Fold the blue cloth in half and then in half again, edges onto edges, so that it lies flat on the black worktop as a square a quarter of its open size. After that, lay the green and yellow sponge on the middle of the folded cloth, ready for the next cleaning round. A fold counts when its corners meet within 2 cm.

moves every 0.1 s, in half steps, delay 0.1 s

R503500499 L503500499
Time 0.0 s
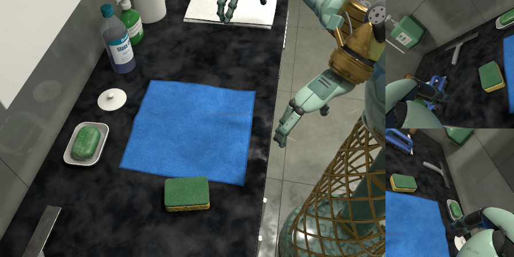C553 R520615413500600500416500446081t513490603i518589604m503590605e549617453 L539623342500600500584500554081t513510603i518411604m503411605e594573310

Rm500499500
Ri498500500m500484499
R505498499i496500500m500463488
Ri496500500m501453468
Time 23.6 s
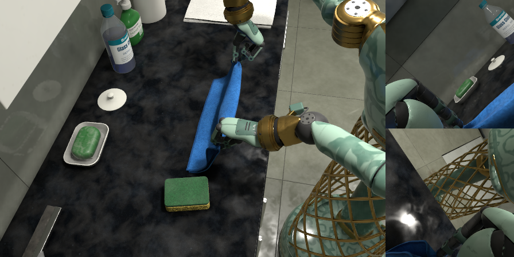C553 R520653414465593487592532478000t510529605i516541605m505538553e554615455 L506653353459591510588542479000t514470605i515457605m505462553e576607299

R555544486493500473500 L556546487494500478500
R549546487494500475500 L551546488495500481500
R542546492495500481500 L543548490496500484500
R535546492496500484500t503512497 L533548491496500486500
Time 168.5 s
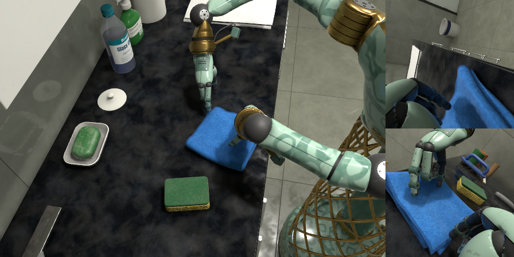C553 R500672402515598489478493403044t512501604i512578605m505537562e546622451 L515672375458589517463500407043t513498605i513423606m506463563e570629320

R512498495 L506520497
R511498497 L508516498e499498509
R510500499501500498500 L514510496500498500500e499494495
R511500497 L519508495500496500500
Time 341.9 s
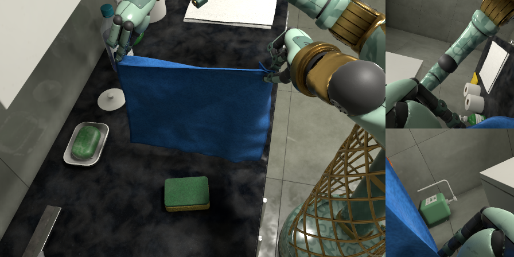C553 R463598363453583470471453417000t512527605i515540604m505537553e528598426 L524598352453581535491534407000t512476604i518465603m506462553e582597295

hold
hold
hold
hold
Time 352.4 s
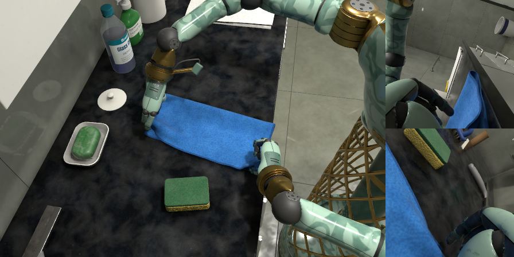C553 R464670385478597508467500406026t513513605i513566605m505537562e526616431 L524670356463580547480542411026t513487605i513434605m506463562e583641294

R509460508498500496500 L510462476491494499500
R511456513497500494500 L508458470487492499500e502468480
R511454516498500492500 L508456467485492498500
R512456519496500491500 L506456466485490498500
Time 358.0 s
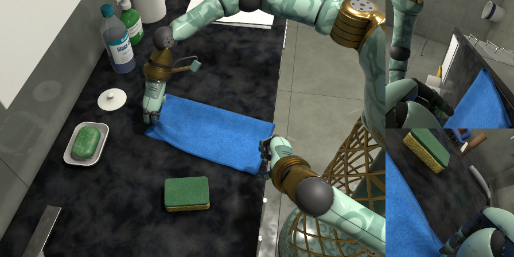C553 R465671385486599505467500406000t512531605i514543606m505537557e525617429 L525654344460587527491526404026t513487605i513434605m506463562e586626284

Rm500500497
hold
Rm500500498
Rm500501498
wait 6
R505496499497500501500
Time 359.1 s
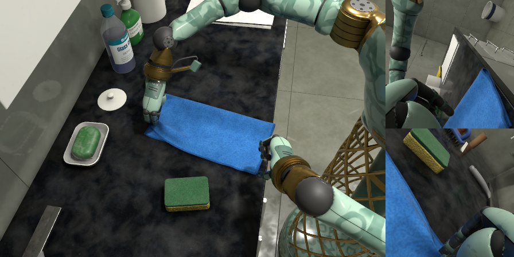C553 R465671385486599505467500406000t512531605i514543606m506538553e525617429 L525654344460587527491526404026t513487605i513434605m506463562e586626284

R507494500492500502500
R506490501485500505500
R505486503479500508500
R506488501473500510500
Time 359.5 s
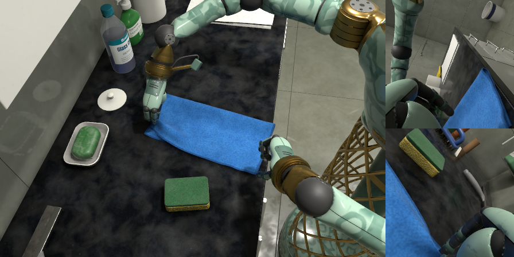C553 R465670385484599497467491406000t512531605i514544606m506538553e526617431 L525654344460587527491526404026t513487605i513434605m506463562e586626284

R506492501471500511500
R506496501471500511500
R506500501471500511500
R506502501471500511500
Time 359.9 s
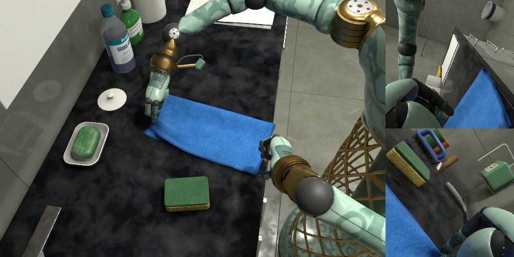C553 R465669385477594475469469410000t512531605i514544606m506538553e530621436 L525654344460587527491526404026t513487605i513434605m506463562e586626284

R503500502476500509500
R503498502482500508500
R504498500485500505500
R504500500491500504500
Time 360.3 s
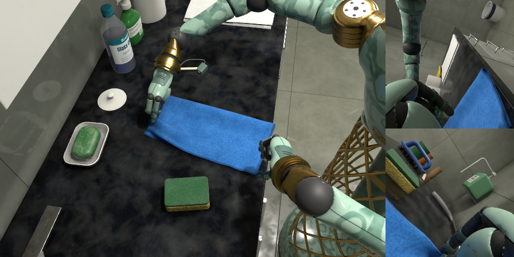C553 R465669385471587460471452417000t512531605i514544606m506538553e531624438 L525654344460587527491526404026t513487605i513434605m506463562e586626284

hold
hold
hold
hold
R505506499
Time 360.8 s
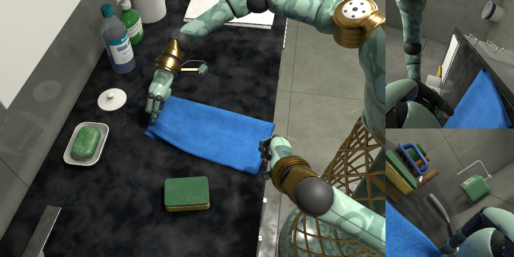C553 R465669385470586458471450418000t512531605i514544606m506538553e532625439 L525654344460587527491526404026t513487605i513434605m506463562e586626284

R505514499
R504518498
R504518498
hold
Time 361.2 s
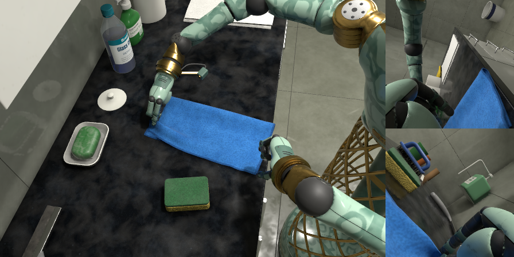C553 R465672385470586458471450418000t512531605i514544606m506538553e531626438 L525654344460587527491526404026t513487605i513434605m506463562e586626284

R504502500
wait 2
R505498499
Rt501505498i501496499m500500502
Rt500492500i499511501m500500505
Rt501483499i499520500m500498507
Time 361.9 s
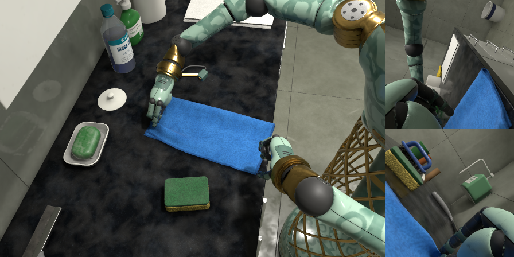C553 R465673385470586458471450418000t512531605i514544606m505538553e531627437 L525654344460587527491526404026t513487605i513434605m506463562e586626284

Rt501481499i499522498m500499507
Rt500487500i499514498
Rt500492500i500507499
Rt500493500m500500501
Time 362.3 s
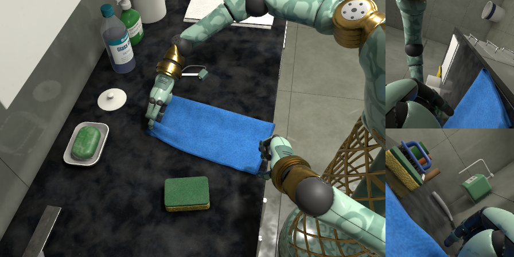C553 R465673385470586458471450418020t513517604i513564605m506536561e531627437 L525654344460587527491526404026t513487605i513434605m506463562e586626284

hold
Rt501493500
hold
Rt501493501
hold
Rt501493501
hold
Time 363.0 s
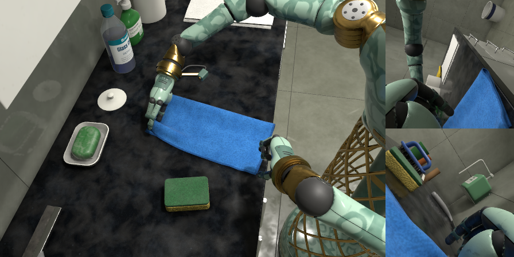C553 R465673385470586458472450418024t512514604i513566605m505536562e531627437 L525654344460587527491526404026t513487605i513434605m506463562e586626284

R503500499t501492500
R503498499
R503492499503500499500
R504486500506500497500
R508476502512500495500
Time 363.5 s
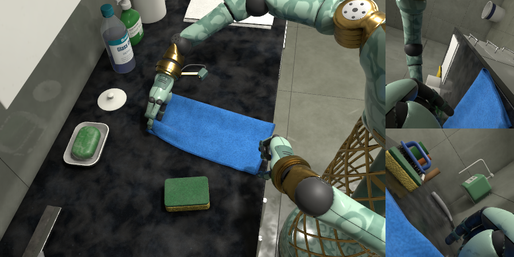C553 R465672385470586459471451418028t513510604i513566605m505536562e531626437 L525654344460587527491526404026t513487605i513434605m506463562e586626284

R509468505520500493500t500502500 L505498499500500500500
R511466513527500490500t500505500
R512466523531500490500
R511472532532500489500t500504500
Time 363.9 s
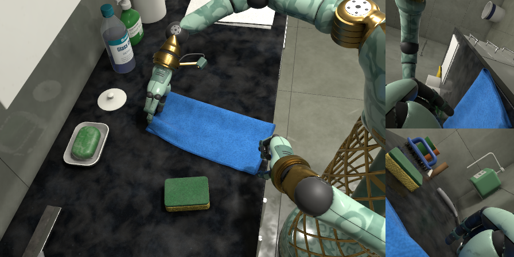C553 R466667387475592471469464412029t513509604i513566605m505536562e532621439 L525654344460588527491526404026t513487605i513434605m506463562e586626284

R510478538532500489500t499502500
R510484538532500489500
R510486534527500490500
R509488524520500493500
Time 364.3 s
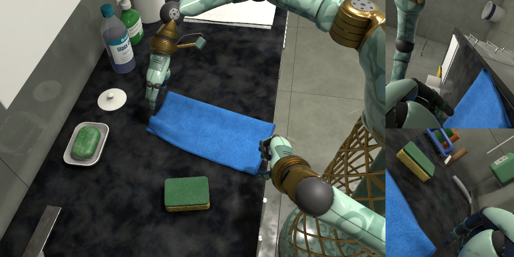C553 R467662396483598494467488406026t513512604i513566605m505536562e532617439 L525654344460588527491526404026t513487605i513434605m506463562e586626284

R510492515514500496500
R508496507
R506498501503500499500
hold
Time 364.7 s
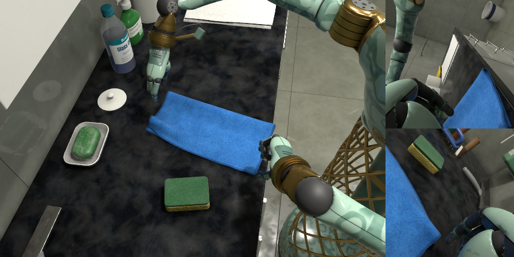C553 R468660400486599504467500406026t513512604i513566605m505536562e531615438 L525654344460588527491526404026t513487605i513434605m506463562e586626284

hold
hold
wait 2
R505498496
hold
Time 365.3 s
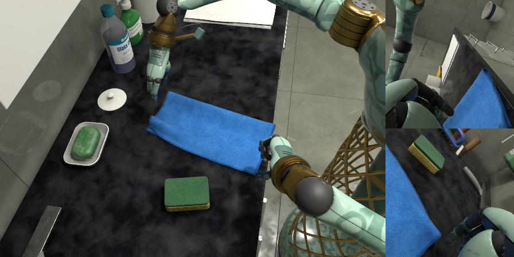C553 R468660400487599505467500406026t513512604i513566605m505536562e531615438 L525654344460588527491526404026t513487605i513434605m506463562e586626284

R505500499
hold
R505498499500502500500t500496500i500505500 L504500500
R507498500500508500500t500487500i500513500
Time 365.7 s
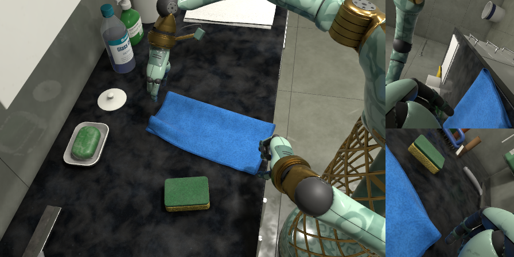C553 R468660400487599505467500406026t513512604i513566605m505536562e531615438 L525654344460588527491526404026t513487605i513434605m506463562e586626284

R512500500500518500500t500480499i500520499
R517502498502534501500t500481499i500518498
R522502499502546501500
R524502498502556501500
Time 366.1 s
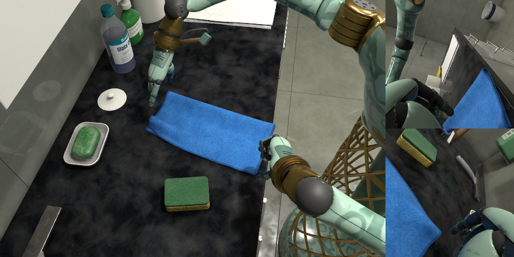C553 R470661400488599508450501414057t512492604i513587604m505536562e534616441 L525654344460588527491526404026t513487605i513434605m506463562e586626284

R527502497500562500500
R525502496500564500500
R524504498502566501500
R522504499501566503500
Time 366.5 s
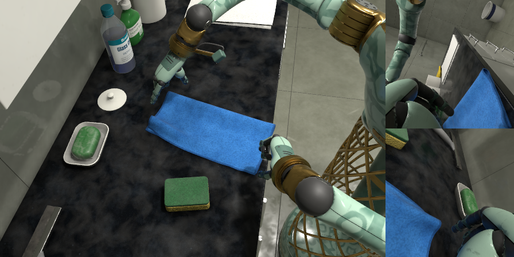C553 R475662400492599514417501445060t512490603i513589604m505536562e538617445 L525654344460588527491526404026t513487605i513434605m506463562e586626284

R522502499499566502500
R523502500500566500500e476496477
R524504498502566501500e469496470
R524504498502566501500
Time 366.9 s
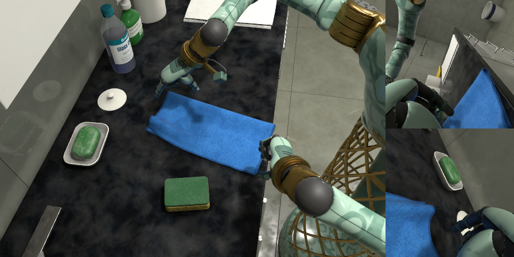C553 R479663400499599517400500491060t512490603i513589604m505536562e535616443 L525654344460588527491526404026t513487605i513434605m506463562e586626284

R523504500500564500500
R522512501500556500500
R519522499502548501500
R512532500502528501500
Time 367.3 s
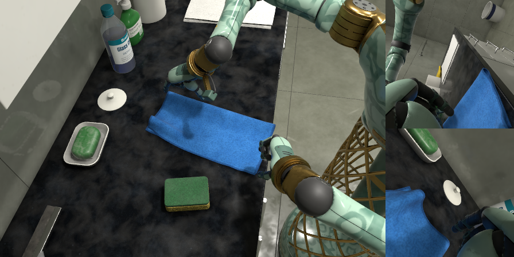C553 R484665400506598516406500534060t512490603i513589604m505536562e530615436 L525654344460588527491526404026t513487605i513434605m506463562e586626284

R507536500500510500500
R504524500
hold
hold
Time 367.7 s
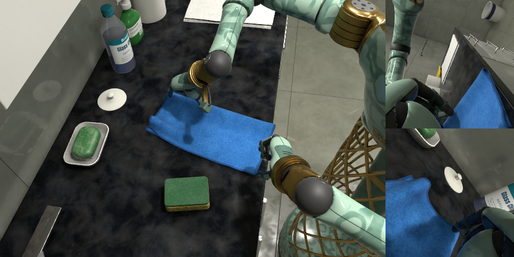C553 R484671400507598516410499543060t512490603i513589604m505536562e527616433 L525654344460588527491526404026t513487605i513434605m506463562e586626284

hold
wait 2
R502500501
hold
R502498501
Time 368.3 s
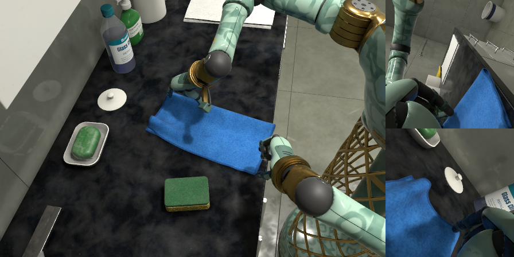C553 R484671400507598516409500542060t512490603i513589604m505536562e527616433 L525654344460588527491526404026t513487605i513434605m506463562e586626284

hold
hold
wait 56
R504510500
R503520502500498500500
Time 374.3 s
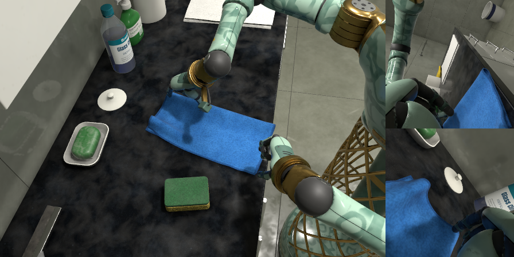C553 R484671400507598516409500542060t512490603i513589604m505536562e527616433 L525654344460588527491526404026t513487605i513434605m506463562e586626284

R504520505
R507514509
R508506510500502500500
R509502512500504500500
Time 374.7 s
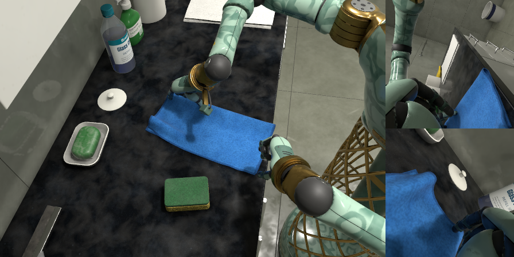C553 R484675401507598516409500542060t512490603i513589604m505536562e528617433 L525654344460588527491526404026t513487605i513434605m506463562e586626284

R511500513
R511498513499502502500
hold
R503500502500502500500
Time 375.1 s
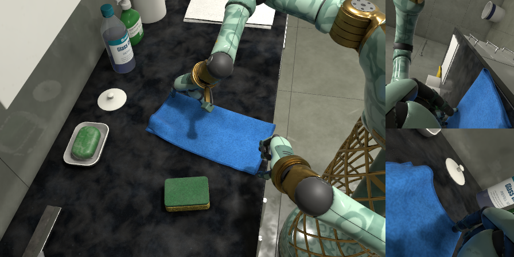C553 R486675404507598516410500543060t512490603i513589604m505536562e529617436 L525654344460588527491526404026t513487605i513434605m506463562e586626284

hold
hold
R504498500
hold
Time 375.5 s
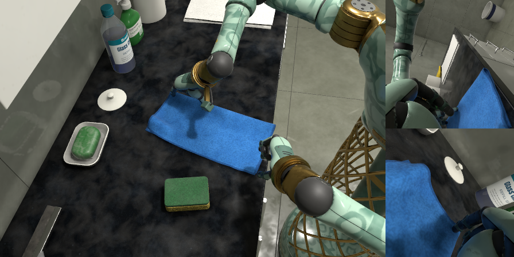C553 R486675404507598516410500544060t512490603i513589604m505536562e529617436 L525654344460588527491526404026t513487605i513434605m506463562e586626284

hold
hold
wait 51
R505500503
R507500509500502500500
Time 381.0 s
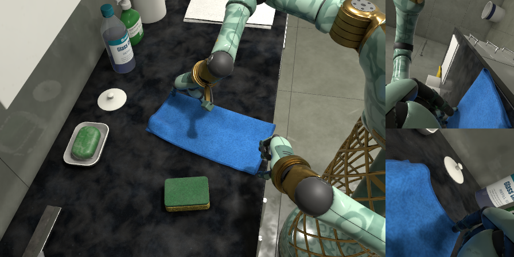C553 R486675404507598516410500544060t512490603i513589604m505536562e529617436 L525654344460588527491526404026t513487605i513434605m506463562e586626284

R509498512500504500500
R509498512500504500500
hold
R504500500502502501500
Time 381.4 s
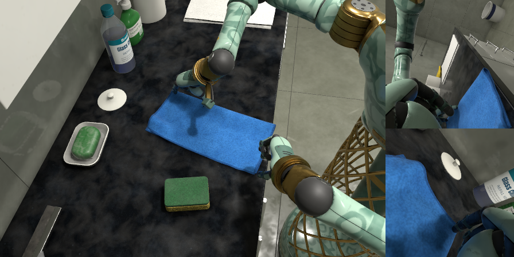C553 R487675406508599515411500546060t512490603i513589604m505536562e531617438 L525654344460588527491526404026t513487605i513434605m506463562e586626284

hold
hold
hold
hold
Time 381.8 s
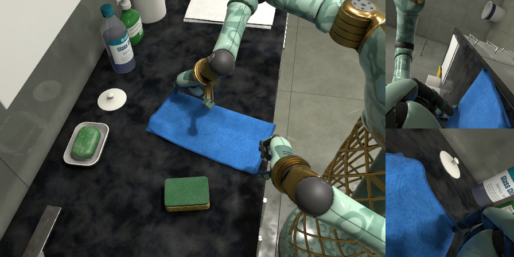C553 R487675406508598516412499547060t512490603i513589604m505536562e530617437 L525654344460588527491526404026t513487605i513434605m506463562e586626284

hold
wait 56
R504486500
R503472499
R500464496498500499500
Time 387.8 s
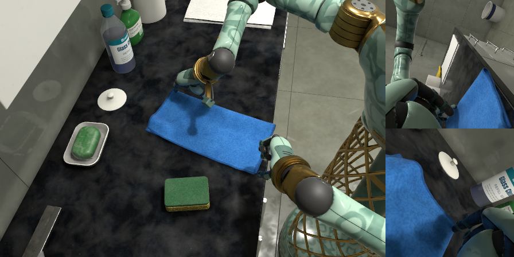C553 R487673407508598516412499547060t512490603i513589604m505536562e530617438 L525654344460588527491526404026t513487605i513434605m506463562e586626284

R498466487499498497500
R487472471498496496500
R479480457497496494500
R475486448495496493500e470494452
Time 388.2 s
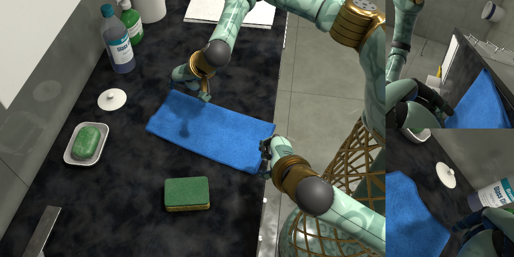C553 R485667402510598515411502545060t512490603i513589604m505536562e529615436 L525654344460588527491526404026t513487605i513434605m506463562e586626284

R475490448497496494500
R480492458497496494500
R488492470498496496500
R496494484498498499500
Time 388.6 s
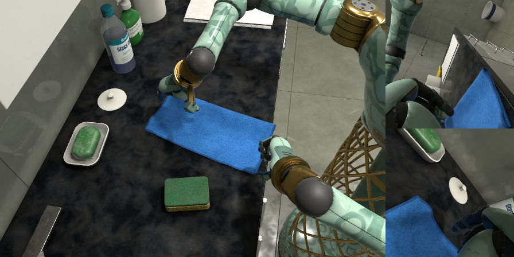C553 R479665392515598513410509543060t512490603i513589604m505536562e524613426 L525654344460588527491526404026t513487605i513434605m506463562e586626284

hold
hold
hold
hold
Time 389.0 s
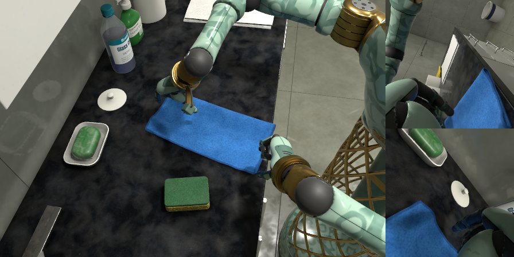C553 R479664391516598512410509542060t512490603i513589604m505536562e523613424 L525654344460588527491526404026t513487605i513434605m506463562e586625284

hold
hold
hold
R504500500
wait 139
R502504501501502503500t500504501i500496501 L504502505504492498500
R501508503501502505500t500514501i500485501 L503504511507482495500
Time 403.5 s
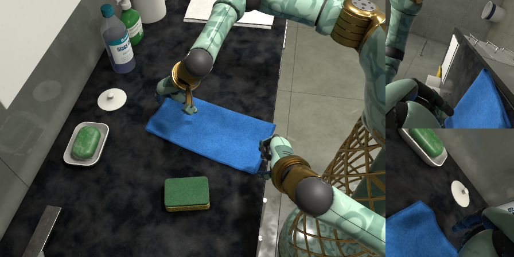C553 R479665391515598512410509542060t512490603i513589604m505536562e523613424 L525654344460588527492526404026t513487605i513434605m506463562e586626284

R501512503503502506500t500515501i500484501 L501508519511470490500
R501514503503504506500t500512500i500486500 L499512525514460488500
R501514503503504506500t500511500i500494500 L500514528517454487500e502490497
R501514503503502506500t500506500i500494500 L499512530520450486500e491456504
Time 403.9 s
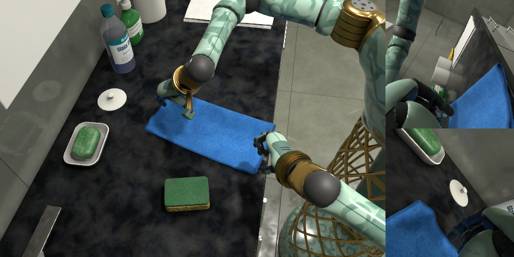C553 R478668392511598514411504545036t513505605i513571605m505536562e523614424 L524656348460588525518534408026t513487605i513434605m506463562e587625283

R502510501t500506500i500495500 L500510528519456488500e487440511
R502508501501500503500 L505508524515468490500e489476510
R502506501t500503500i500496500e497504494 L507508523512474491500e494532506
R504504500502502501500t500499500i500499500 L507508520512472491500e496564507
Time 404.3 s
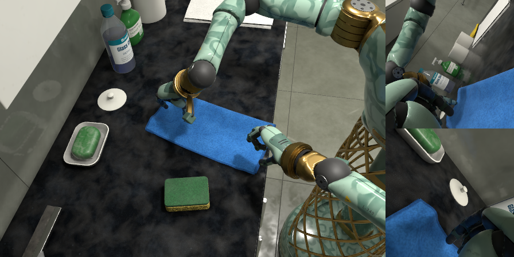C553 R477670392508598515411501545026t512512605i513566605m505536562e523615423 L523659354461589524545542421026t513487605i513434605m506463562e585616284

R504506500t500501500i500498500 L501508522515466490500
R503508499i500501500 L500512528517454487500
R503508499 L497514533521444484500
R503508502 L496514535523442484500
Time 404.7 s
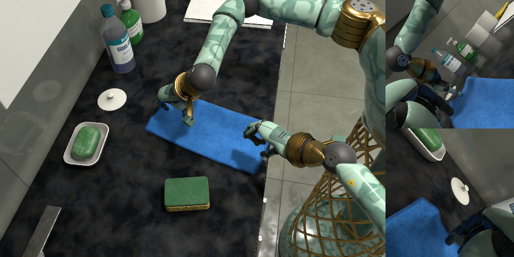C553 R477672392509598516411500546025t513513605i513565605m505536562e522616423 L523661359462590523570544444026t513487605i513434605m506463562e585633287

R503508502499500502500 L499514534522444485500
R504506500 L500512532520450486500e461476547
R505506499 L500512528518454485500e446420538
R504508498 L497518521517454487500e455434545
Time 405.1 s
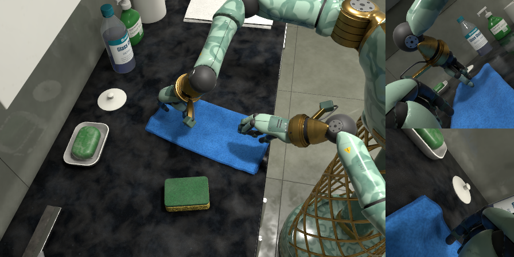C553 R477673393508599515411500546025t513513605i513566605m505536562e522616423 L522664367463590523590541482026t513487605i513434605m506463562e580641299

R503508499 L498526520516460489500e472476551
R503508499 L502530513511476493500e485490538
R504508500 L504532505504490498500e490484522
R505506499 L504530500e490478517
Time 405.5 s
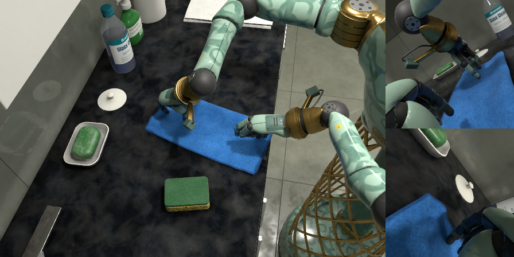C553 R477676392508598516411500546025t513513605i513566605m505536562e522617422 L521670371464591523593535508026t513487605i513434605m506463562e573632308

R505506499 L504528498e492480514
R503506499 L503518499e495486509
Rt501498500
hold
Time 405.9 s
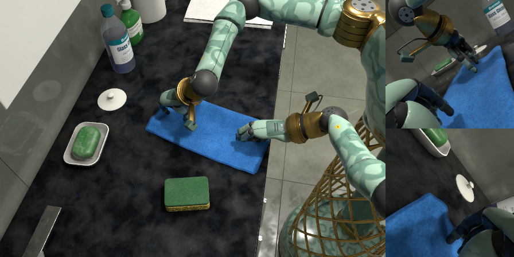C553 R477676392507599515411500546024t512514604i513566605m505536562e522617422 L522674371464590523593535509023t514484604i513434605m506463562e571628310

Ri500499501 Lt499504500
R502506501
R503506502501504498500t501498500 L497508498502504497500t498505500
R505506507501508498500 L496508495504508493500t498505501
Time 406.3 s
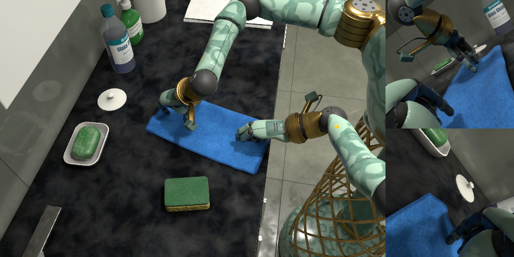C553 R477676392508599515411500546025t512514604i513566606m505536562e522617422 L522674371465591523594534508023t514484604i513434605m506463562e571628310

R509504512500512500500 L493508491508514491500t498506501
R511504516500514500500 L493510489510518487500t496506501
R514504520501518498500 L492510486510520487500
R517504522501522498500t500499501 L490510485509524489500t492505500
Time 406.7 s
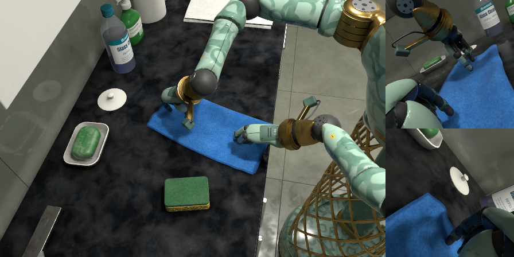C553 R479676395509599515416499554026t513512604i513565606m505536562e522617422 L520674369476592532597526500025t518486604i513434605m506463562e572626306

R522504522500524500500i500500499 L493510484508526491500t491505500
R524504523500526500500 L493508484509526493500t490505500
R527504525501526498500i500501499 L492508486506528497500t489505500
R530504524501528498500t500501500 L493506489503530502500t488504500
